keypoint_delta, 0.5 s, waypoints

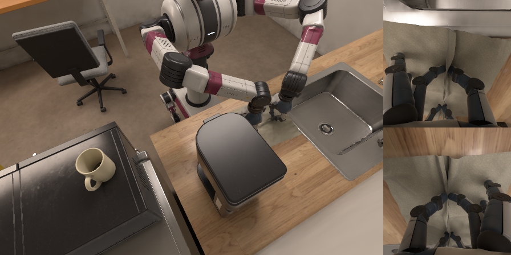R 223 795 464, 1 100 -2, -41 2 91, 0, tips 0 -8 145, 23 78 145, 0 9 146, -23 78 145. L 358 794 518, 0 100 -1, 40 -1 -92, 0, tips 0 8 145, 23 -86 142, 0 -9 146, -23 -83 143. Camera 1723, -4 86 51, 100 5 0

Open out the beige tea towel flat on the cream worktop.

R499454499499499501499499501t500513493i500499500m500481490r500499500 L500454500500500502500500502t500486493i500500500m500521489r500504502
